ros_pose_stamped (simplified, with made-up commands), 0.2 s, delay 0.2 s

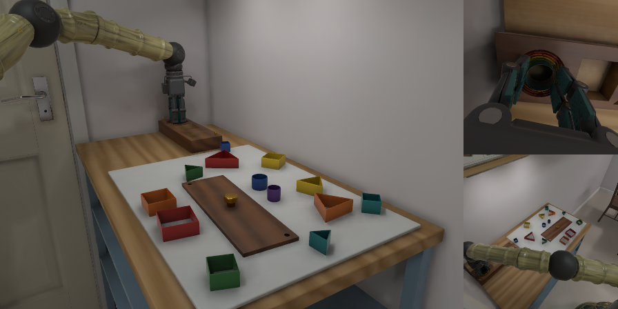R 994 -171 65, 0 0 -100, -66 -75 0, 44. Base. Camera -43 -1012 358, 82 48 -32, 50 -87 -2
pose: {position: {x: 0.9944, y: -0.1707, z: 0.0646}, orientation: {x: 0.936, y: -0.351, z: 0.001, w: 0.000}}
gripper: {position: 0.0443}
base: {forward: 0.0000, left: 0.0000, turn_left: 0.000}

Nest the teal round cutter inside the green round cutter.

pose: {position: {x: 0.9949, y: -0.1709, z: 0.0639}, orientation: {x: 0.936, y: -0.351, z: 0.002, w: 0.001}}
gripper: {position: 0.0593}
base: {forward: -0.0001, left: 0.0000, turn_left: 0.000}
